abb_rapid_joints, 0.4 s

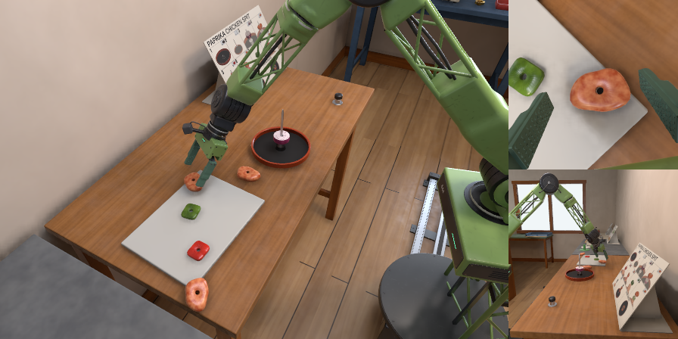R joints -2 40 105 71 20 78, 946 107 67, 43 34 -84, 62 -78 0, 95. Torso joints 605. Base. Camera 598 825 815, 16 -71 -69, -98 -21 -1
MoveAbsJ [-1.8,40.4,104.9,71.0,20.4,78.2], vmax, fine, tool0;
g_MoveTo 95.0;
Set_torso [605.0];
Set_base [0.0,0.0,0.0];

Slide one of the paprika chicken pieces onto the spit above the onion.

MoveAbsJ [-1.9,41.9,104.6,74.2,20.0,74.9], vmax, fine, tool0;
Set_base [-0.1,-0.1,0.0];
